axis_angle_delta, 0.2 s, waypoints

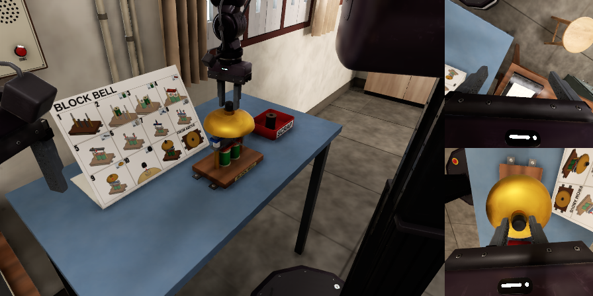R 381 -141 1041, 0 0 -100, 97 -24 0, 36. L 450 441 1158, 0 0 -100, 0 100 0, 110. Base. Camera 180 572 1382, 25 -79 -56, -96 -29 0

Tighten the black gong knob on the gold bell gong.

right position: 0.0 -0.1 0.0; rotation: 0.01 0.01 1.00 27.9
left position: 0.0 0.0 0.0
base: 0.0 0.0 0.0
